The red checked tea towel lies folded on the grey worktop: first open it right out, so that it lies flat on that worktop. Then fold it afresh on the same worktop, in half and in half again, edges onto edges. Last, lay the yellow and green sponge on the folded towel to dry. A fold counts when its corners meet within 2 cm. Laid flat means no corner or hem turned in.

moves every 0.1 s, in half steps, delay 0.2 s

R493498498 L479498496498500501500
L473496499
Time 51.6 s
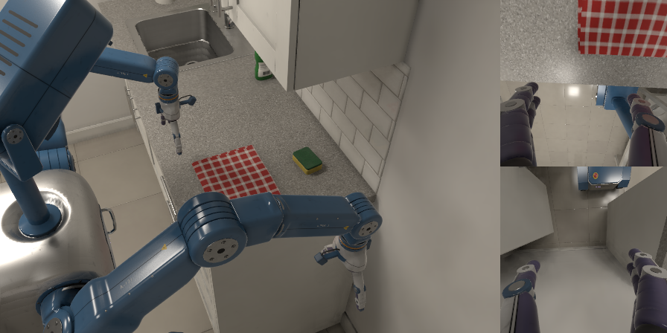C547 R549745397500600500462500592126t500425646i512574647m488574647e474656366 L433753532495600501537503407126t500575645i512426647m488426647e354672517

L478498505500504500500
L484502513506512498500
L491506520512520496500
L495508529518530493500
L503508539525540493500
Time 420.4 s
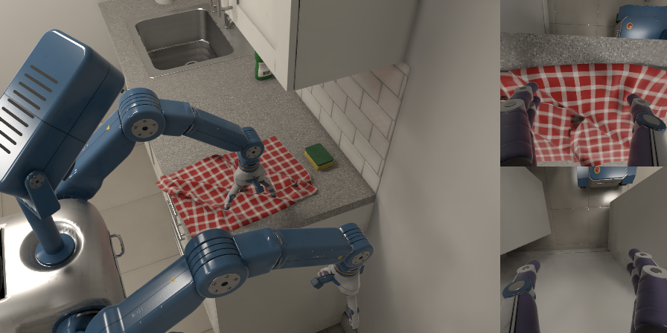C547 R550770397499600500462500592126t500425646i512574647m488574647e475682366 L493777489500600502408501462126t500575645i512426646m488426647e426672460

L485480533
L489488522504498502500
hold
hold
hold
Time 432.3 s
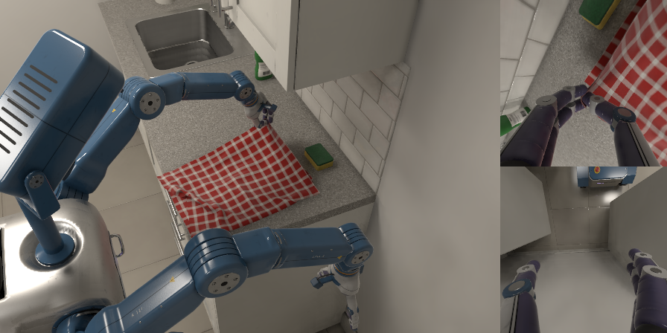C547 R550770397500600500462500592126t500425646i512574647m488574647e475682366 L508766563536587535461548421000t500506645i512497646m488498646e420690496

L496522514497486493500
L494522512497486493500
L493520508498488494500
L493516503497492497500
hold
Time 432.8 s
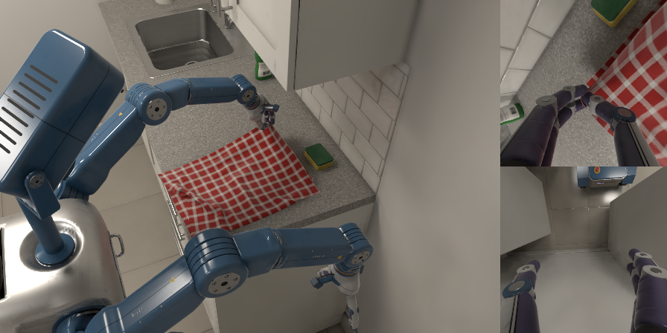C547 R550770397500600500462500592126t500425646i512574647m488574647e475682366 L510772567537586535472546416000t500506645i512497646m488498646e422696498

hold
hold
L485504494
hold
hold
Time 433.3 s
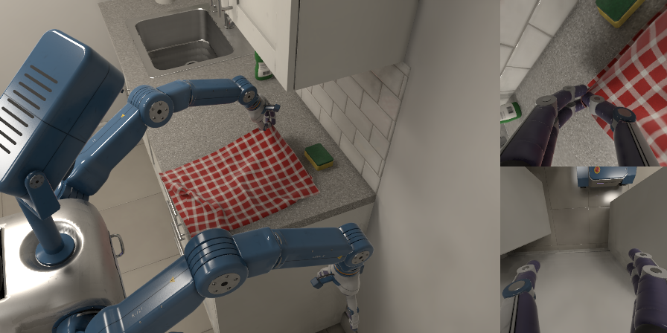C547 R550770397500600500462500592126t500425646i512574647m488574647e475682366 L510772568538586535473547416000t500506645i512497646m488498646e423697498

L485504491
hold
hold
hold
hold
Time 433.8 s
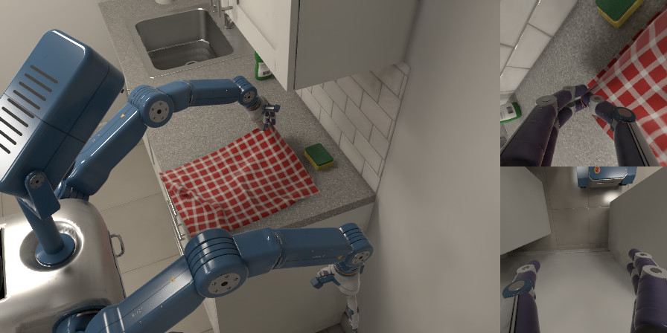C547 R550770397500600500462500592126t500425646i512574647m488574647e475682366 L510772568538586535473547416000t500506645i512497646m488498646e423697498

L486512496498498501500
L487518497498496501500
L487524500499496498500
L487530500499496498500
L486534498499496498500
L489532499499496498500
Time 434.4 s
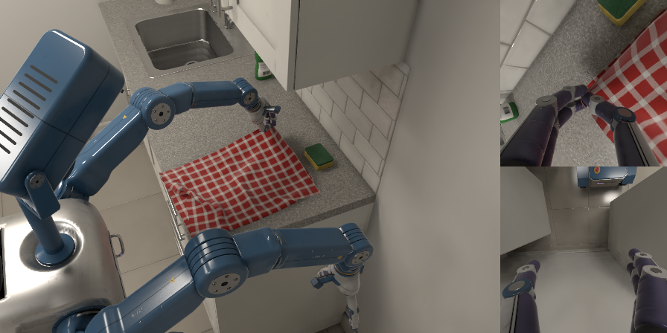C547 R550770397500600500462500592126t500425646i512574647m488574647e475682366 L511776569538586535475546415000t500506645i512497646m488498646e424700499

L487534497497494500500
L486534496
L484536493497496500500
L482538491497496500500
L480536491497496503500
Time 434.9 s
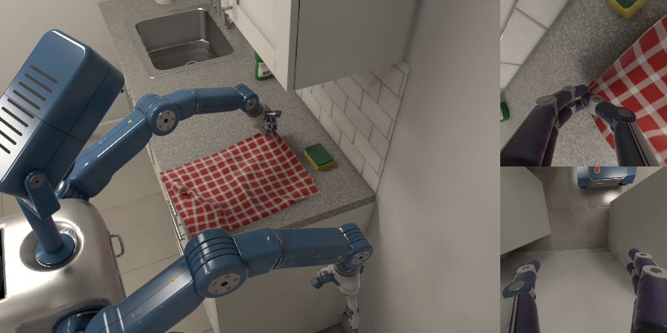C547 R550770397500600500462500592126t500425646i512574647m488574647e475682366 L512783571539585535479546414000t500506645i512497646m488498646e426706499

L480538488497496503500
L480534488
L477530485497498503500
L477520485497498503500
hold
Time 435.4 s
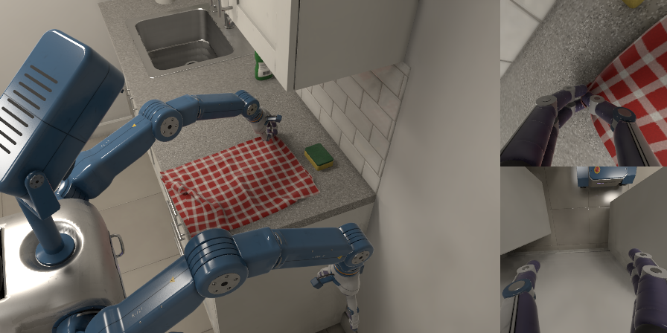C547 R550770397500600500462500592126t500425646i512574647m488574647e475682366 L513789572539585535481545413000t500505645i512497646m488498646e427712500

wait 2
L475516482
Lt500485492i500512494m500510495
L475516479t500492495i500505496m500503497
Lt500506499i500492500m500490500
L475514482t500515500i500483500m500482500
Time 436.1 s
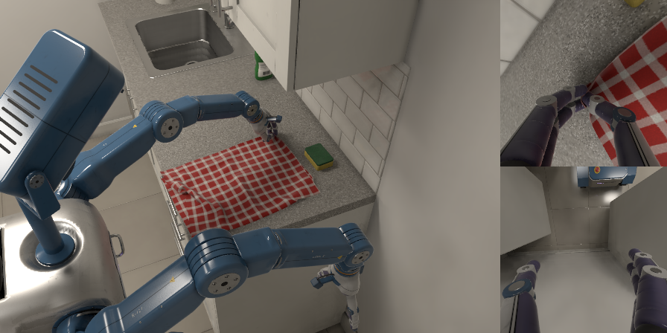C547 R550770397500600500462500592126t500425646i512574647m488574647e475682366 L513789572539585535481545413000t500506645i512497646m488498646e427712500

L476512486t500517501i500482501m500482501
L476510489
L476510489t500505500i500494500m500494500
L476512486t500501500
hold
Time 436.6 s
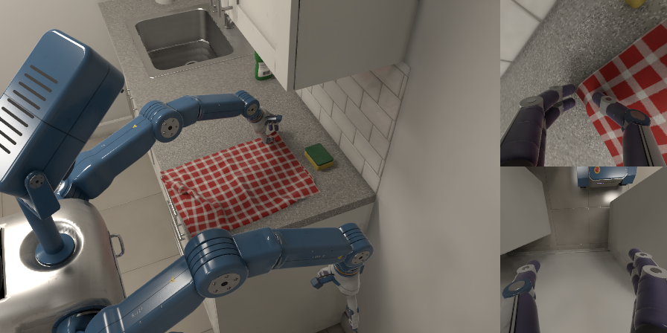C547 R550770397500600500462500592126t500425646i512574647m488574647e475682366 L513788573539585535482545413027t500522646i512479647m488479647e427712500

L476514483
hold
hold
hold
hold
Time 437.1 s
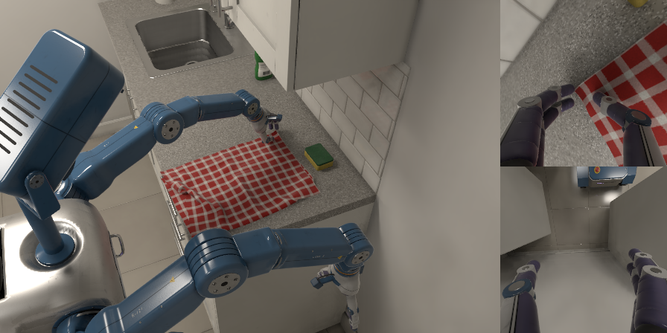C547 R550770397500600500462500592126t500425646i512574647m488574647e475682366 L513788573539585535481545413026t500522645i512479646m488479646e428713500

hold
L474496480
L473478476
L472458469498502507500
L470448460499504508500
L466440448500512513500
L458444439498518517500
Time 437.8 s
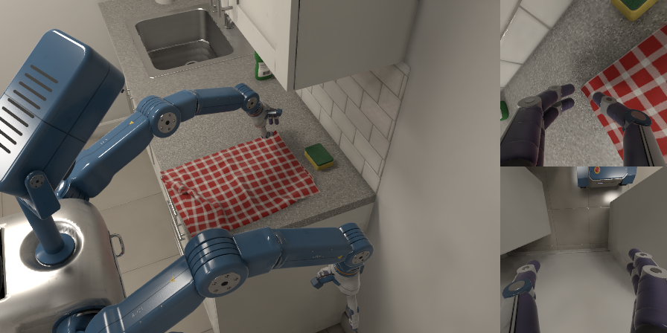C547 R550770397499600500462500592126t500425646i512574647m488574647e475682366 L513777571539585536480546413026t500522645i512479646m488479646e425704499

L455452431498524522500
L454462424497526525500
L455478426496526527500
L459486430496524524500
L460490432496524521500
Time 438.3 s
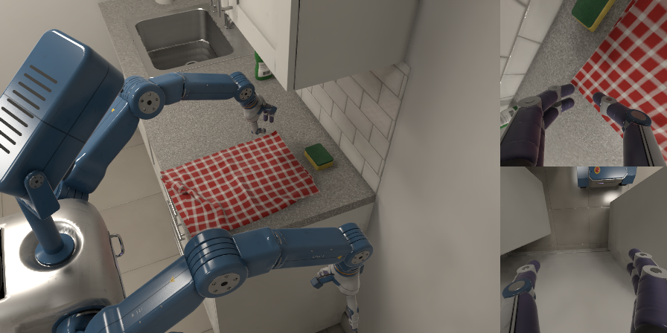C547 R550770397499600500462500592126t500425646i512574647m488574647e475682366 L505765555531591528455540420026t500522645i512479646m488479646e418685494

L460490432495524519500
L459492430494522518500
L459492430494522518500
L461494429494522518500
L459496427494522518500
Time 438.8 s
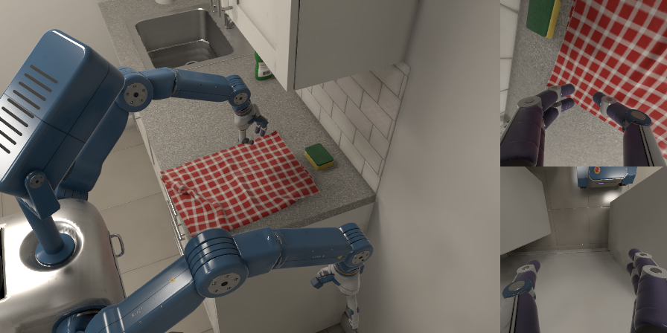C547 R550770397499600500462500592126t500425646i512574647m488574647e475682366 L496763537521596520434529431026t500522645i512479646m488479646e413675488

L458496423491524518500
L458496426491522518500
L464496436493518513500
L471498451493514511500
L481500474
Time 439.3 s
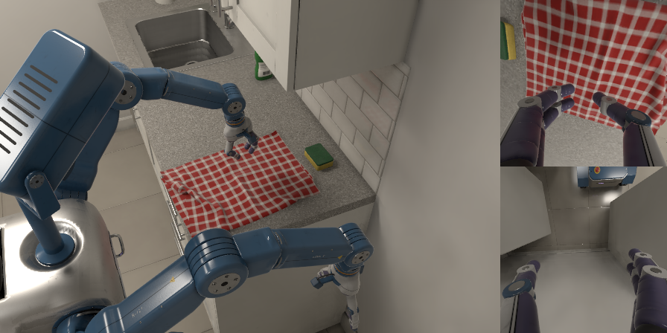C547 R550770397499600500462500592126t500425646i512574647m488574647e475682366 L487762519511599511419515444026t500522645i512479646m488479646e410667480

hold
hold
hold
hold
hold
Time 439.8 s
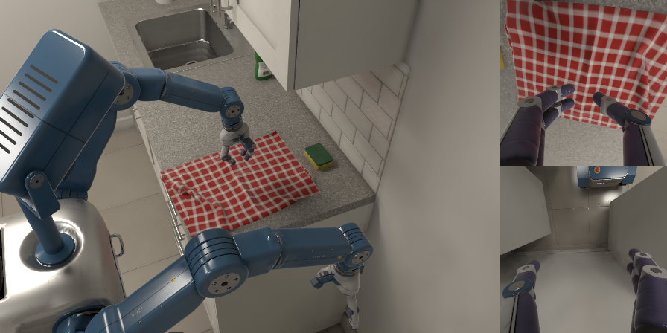C547 R550770397500600500462500592126t500425646i512574647m488574647e475682366 L485763516508599509416512447026t500522645i512479646m488479646e409666479

L493496498
hold
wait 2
L487500487500510503500t500507500i500493500m500493500
L477502475497520505500
L466504458491534508500
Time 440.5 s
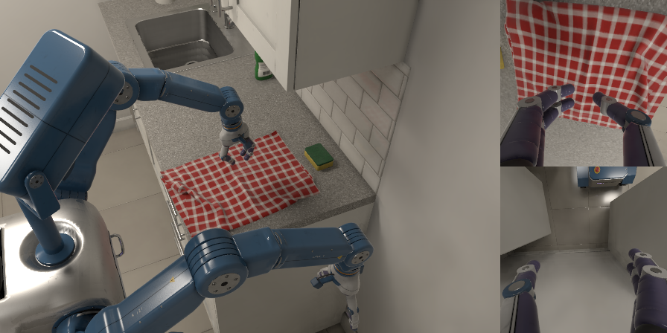C547 R550770397500600500462500592126t500425646i512574647m488574647e475682366 L484763515508599508415511448028t500523646i512478646m488478646e409666478

L459508446488544510500
L457510437488550510500
L458512436486550508500
L460512437485552507500
L461512442484552505500
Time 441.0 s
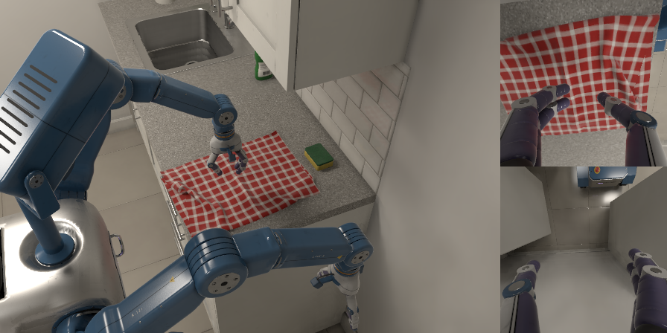C547 R550770397499600500462500592126t500425646i512574647m488574647e475682366 L476765501502600498401501483040t500529646i512472647m488472646e406662474

L462512443483552504500
L466512445483552501500
L469514445482552499500
L470516444482554499500
L470514444479558496500
